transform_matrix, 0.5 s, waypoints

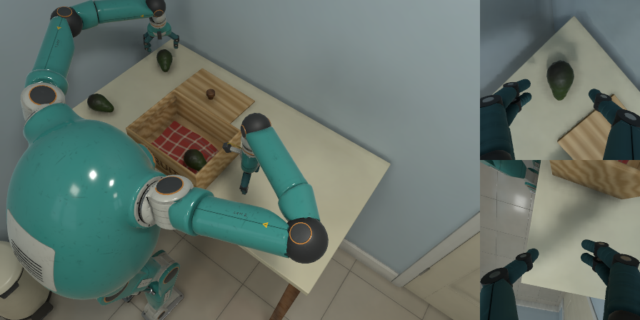R 313 -295 192, 1 0 -100, 94 33 1, 65, tips 0 -42 145, 12 41 146, -12 41 146. L 646 373 114, 20 20 -96, 69 -72 0, 90, tips 0 54 145, 12 -53 147, -12 -53 147. Base. Camera -207 -582 1135, 48 30 -82, 60 -80 6
right matrix: -0.328 0.945 0.007 0.313 0.945 0.328 0.000 -0.295 -0.002 0.006 -1.000 0.192; gripper: 0.065; thumb: 0.000 -0.042 0.145; index: 0.012 0.041 0.146; middle: -0.012 0.041 0.146
left matrix: 0.691 0.694 0.203 0.646 0.666 -0.720 0.195 0.373 0.281 0.000 -0.960 0.114; gripper: 0.090; thumb: 0.000 0.054 0.145; index: 0.012 -0.053 0.147; middle: -0.012 -0.053 0.147
base: 0.000 0.000 0.000

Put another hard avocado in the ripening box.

right gripper: 0.066
left matrix: 0.685 0.701 0.199 0.665 0.676 -0.713 0.185 0.390 0.272 0.008 -0.962 0.036; gripper: 0.092; thumb: 0.000 0.055 0.145; index: 0.012 -0.055 0.146; middle: -0.012 -0.055 0.147
